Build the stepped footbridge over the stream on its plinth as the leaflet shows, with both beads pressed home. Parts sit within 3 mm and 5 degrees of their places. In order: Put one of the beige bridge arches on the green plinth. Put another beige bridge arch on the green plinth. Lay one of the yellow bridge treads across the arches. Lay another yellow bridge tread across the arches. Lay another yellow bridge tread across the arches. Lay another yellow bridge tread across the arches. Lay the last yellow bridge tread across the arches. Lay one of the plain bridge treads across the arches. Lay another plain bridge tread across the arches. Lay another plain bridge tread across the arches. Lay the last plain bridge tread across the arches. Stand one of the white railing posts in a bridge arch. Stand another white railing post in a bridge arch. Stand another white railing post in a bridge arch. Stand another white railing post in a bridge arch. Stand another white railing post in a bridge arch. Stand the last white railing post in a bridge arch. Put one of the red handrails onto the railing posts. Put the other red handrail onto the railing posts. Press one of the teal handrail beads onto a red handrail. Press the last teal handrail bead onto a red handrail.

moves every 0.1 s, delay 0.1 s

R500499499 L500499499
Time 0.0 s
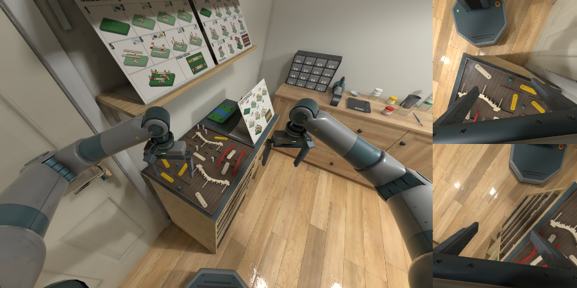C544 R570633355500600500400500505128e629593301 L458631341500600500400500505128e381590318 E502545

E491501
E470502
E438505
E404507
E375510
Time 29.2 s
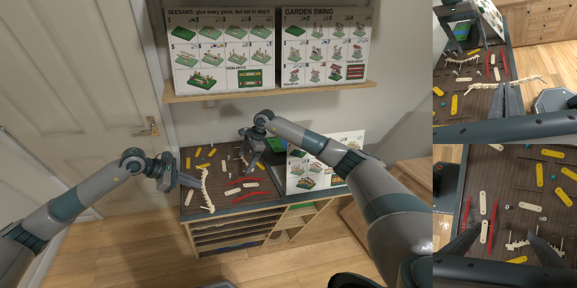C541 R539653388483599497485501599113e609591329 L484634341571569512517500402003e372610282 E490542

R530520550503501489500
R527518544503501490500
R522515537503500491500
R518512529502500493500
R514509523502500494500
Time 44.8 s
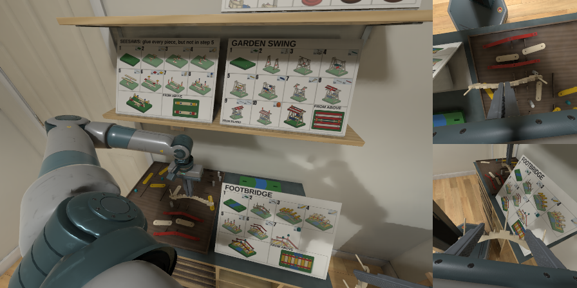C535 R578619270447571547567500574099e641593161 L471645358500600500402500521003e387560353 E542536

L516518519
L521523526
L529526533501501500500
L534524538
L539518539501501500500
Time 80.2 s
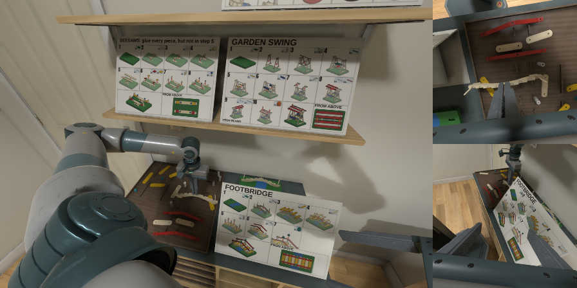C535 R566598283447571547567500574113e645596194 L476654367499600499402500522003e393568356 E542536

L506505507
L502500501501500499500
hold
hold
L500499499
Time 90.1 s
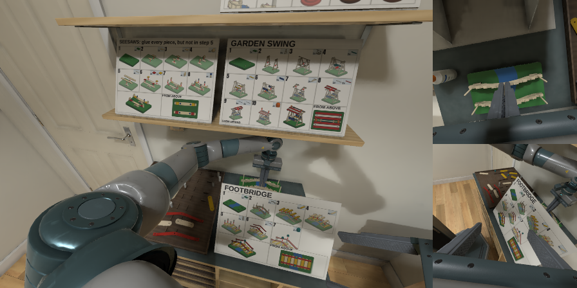C535 R566599282447571547567500574113e644596193 L560662384498600491403500525003e479595368 E542536

hold
L499500499500501500500
hold
L499501499
hold
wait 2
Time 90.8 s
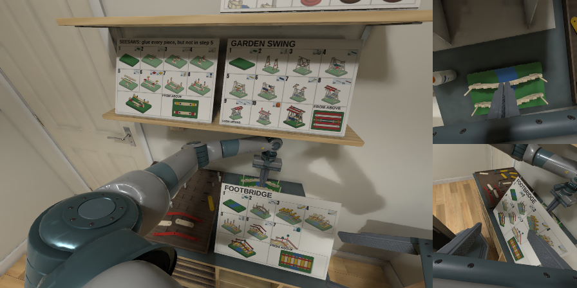C535 R566599282447571547567500574113e644596193 L560662384498600491403500525003e479595368 E542536

hold
L499500499
hold
L498500499
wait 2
L499500499
hold
L500500499
hold
L500501500
hold
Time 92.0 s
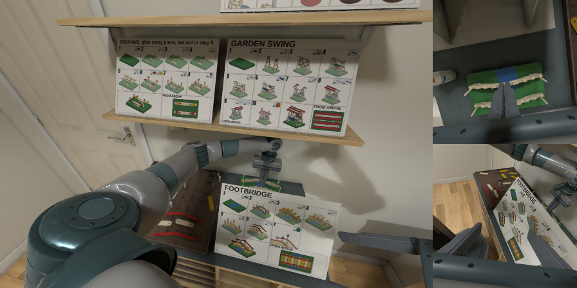C535 R566599282447571547567500574113e644596193 L560663384498600491403500525003e479595368 E542536

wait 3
L500502500
hold
hold
L499502500
L499503500
hold
hold
L499502500
L499501500
hold
L500501501
hold
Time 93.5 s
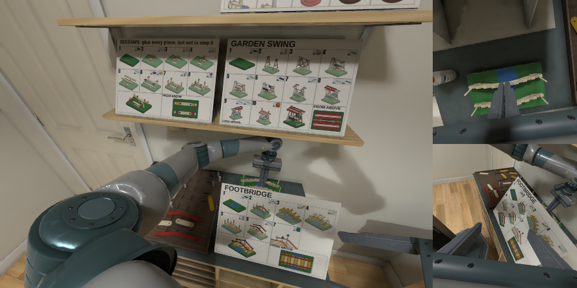C535 R566599283447571547567500574113e644596193 L560663384498600491403500525003e479595368 E542536

L499501501
hold
L499499501
hold
hold
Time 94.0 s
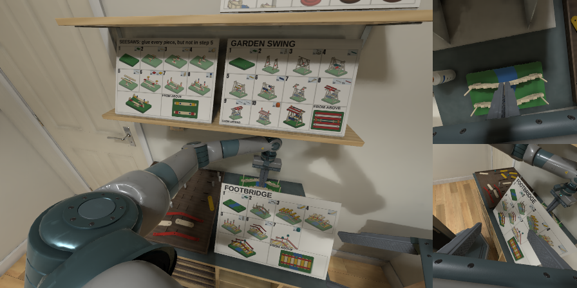C535 R566599282447571547567500574113e644596193 L560663384498600491403500525003e479595368 E542536

hold
L500499500
hold
L500500500
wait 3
L499499498502500500500
L499500497503500499500
L498500497504500499500
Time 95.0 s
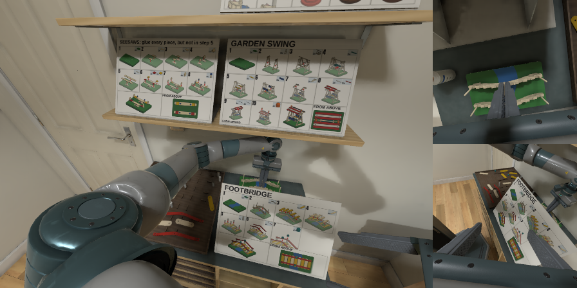C535 R566599282447571547567500574113e644596193 L560663384498600492403500525003e479596368 E542536

L498500497504500499500
L498500497504501499500
L498501496504500499500
L498501497504500499500
L499501497
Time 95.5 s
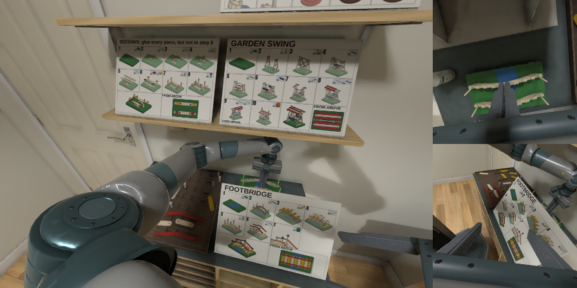C535 R566599282447571547567500574113e644596193 L560664383499600497403500526003e476596368 E542536

L499501498502500500500
L499502498
L499502499501500500500
L499502499
hold
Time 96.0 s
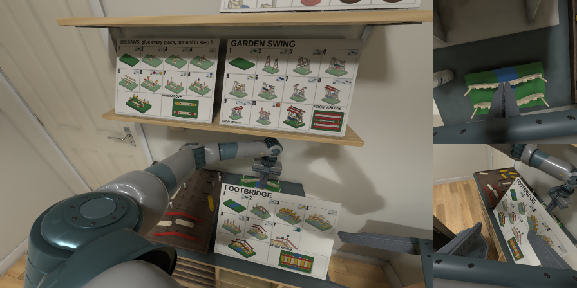C535 R566599282447571547567500574113e644596193 L560665383500600500403500526003e476597368 E542536

L499501499
hold
L499502500
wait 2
L499501499500500500519
L500500500
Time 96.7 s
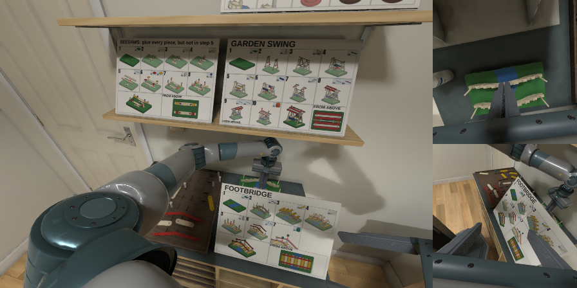C535 R566599283447571547567500574113e644596193 L560665383500600500403500526003e476597368 E542536

L500496504
L501491509
L501488516501498500500
L500487522500496500500
L495488520
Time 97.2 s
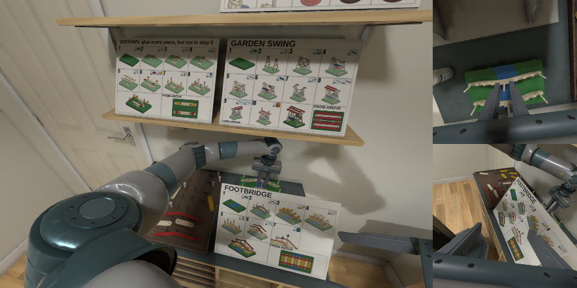C535 R566599282447571547567500574113e644596193 L560664385500600500403500525022e476596368 E542536

L490490515
L487493509
L487494505
hold
hold
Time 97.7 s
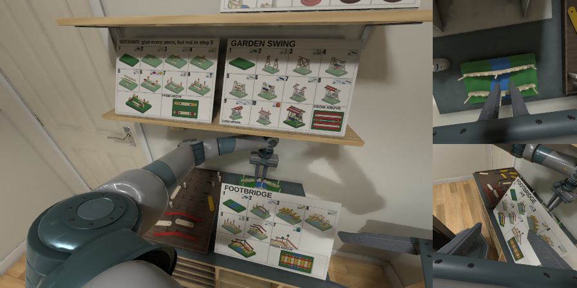C535 R566599282447571547567500574113e644596193 L557660392500600500403500522022e475593370 E542536

hold
hold
L490500501
L480500502
L466500505e471503502
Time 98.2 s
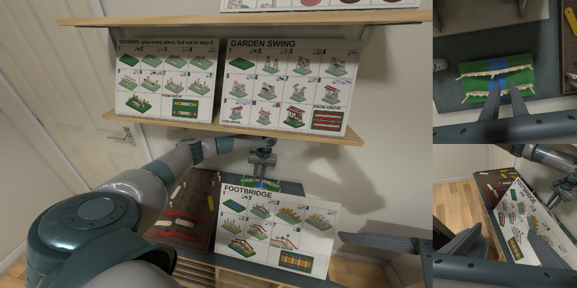C535 R566599282447571547567500574113e644596193 L555660392500600500403500522022e473593370 E542536

L457499506
L448499508
L442499509500499500500
L438502506499497500500
L437504502499495500500
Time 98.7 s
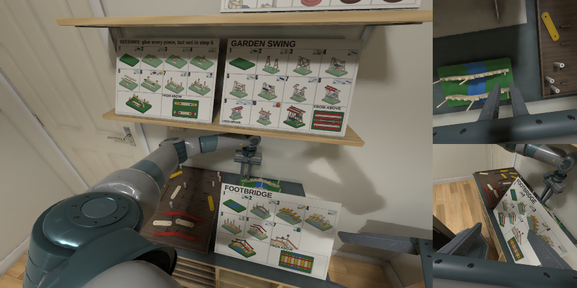C535 R566599282447571547567500574113e644596193 L534660396500600500402500521022e452592371 E542536

L437506495497492500500
L438507490497489501500
L439508486496488501500
L441509483496487501500
L445511475495485500500
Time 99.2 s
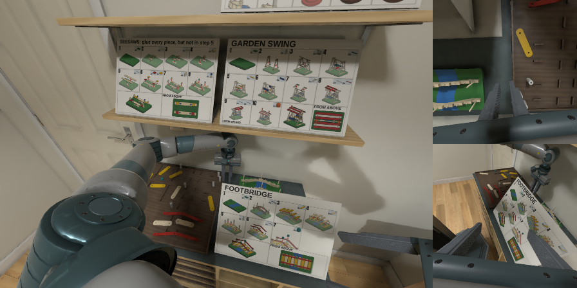C535 R566599282447571547567500574113e644596193 L512663393500600497400500509022e433591369 E542536

L451514467495483500500
L460516459495482500500
L470517456496482500504
L481518459497486500500
L489517465498490500503
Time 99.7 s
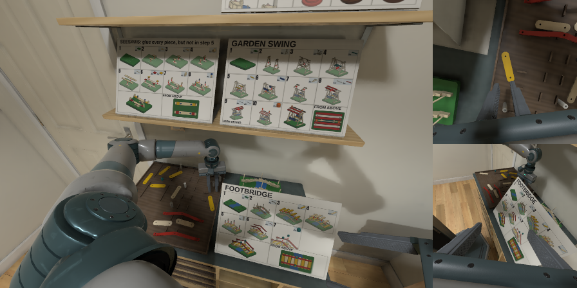C535 R566599283447571547567500574113e645596193 L495669380502600491401500486026e414588364 E542536

L495516473
L499513479
L501511484
L500509488
hold
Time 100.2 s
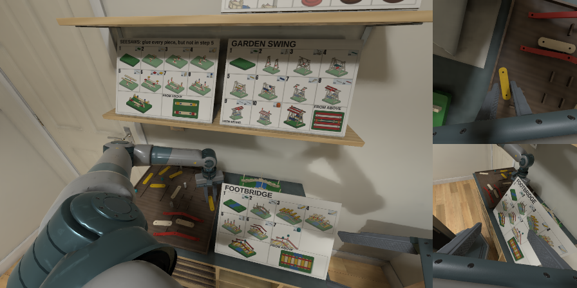C535 R566599283447571547567500574113e644596193 L493676370502599490402500479029e410590361 E542536

L499502496500500500505
L500500498
hold
L500499499500500500497
L500499499
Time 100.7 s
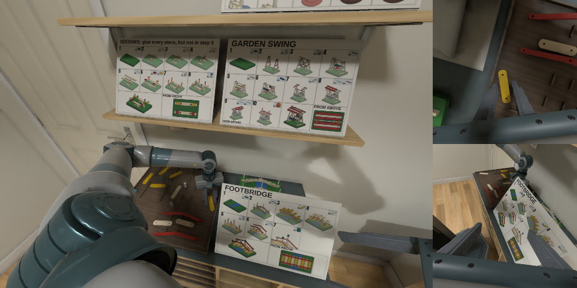C535 R566599283447571547567500574113e644596193 L493677369502599490402500479031e410590361 E542536

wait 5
L501499498
hold
hold
L500499499
hold
hold
L500502500
L500505500
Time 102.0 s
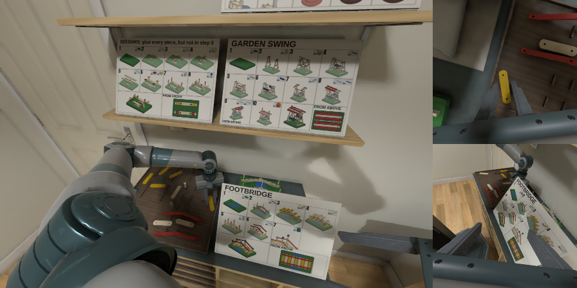C535 R566599283447571547567500574113e644596193 L493677369502599490402500479031e410590361 E542536

L499507500
L499507499
L499506499
L500504499
L500503499
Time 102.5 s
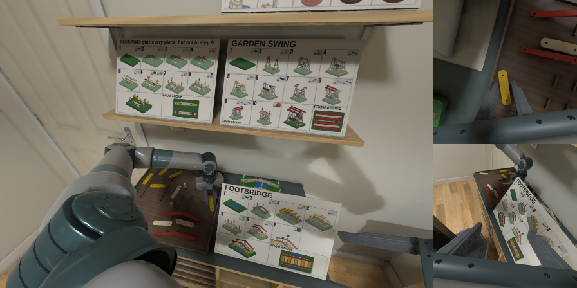C535 R566599283447571547567500574113e644596193 L493680369502599490402500479031e411591360 E542536

hold
hold
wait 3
L501500499
hold
hold
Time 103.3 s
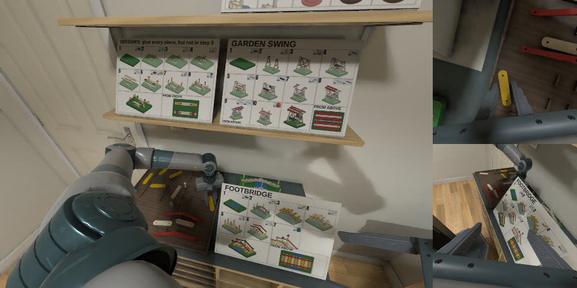C535 R566599283447571547567500574113e644596193 L493681369502599490402500479031e411592360 E542536

hold
hold
L500500499
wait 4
L499500499500500500497
L499499499500500500494
L499499499500500500494
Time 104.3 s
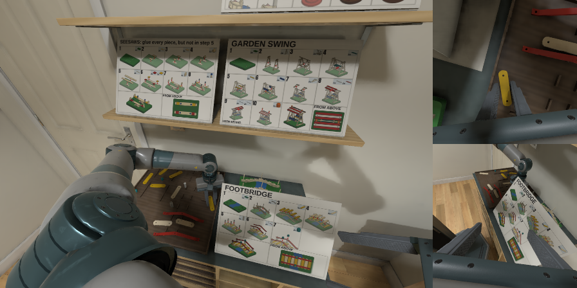C535 R566599283447571547567500574113e644596193 L494681370502599490402500479025e411592360 E542536

L499499499500500500494
L500499499500500500494
hold
L500499499500500500494
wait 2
L500492500
L501484502
L503474509
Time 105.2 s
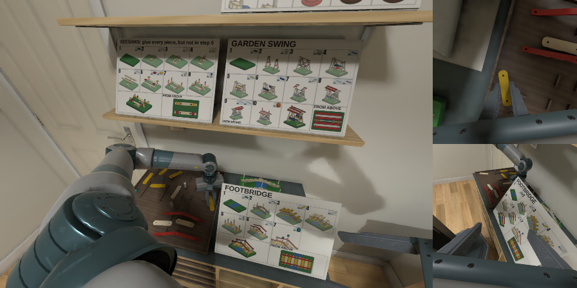C535 R566599283447571547567500574113e644596193 L493681370502599490402500479021e411592360 E542536

L506469516
L508469523
L510471526
L509476524
L507480520
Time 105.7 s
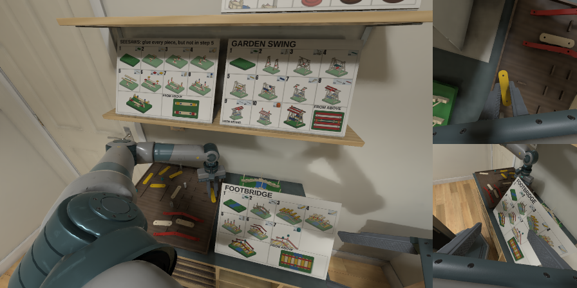C535 R566599283447571547567500574113e644596193 L496669377502599490402500479021e414588363 E542536

L504487513
L502492506
hold
hold
hold
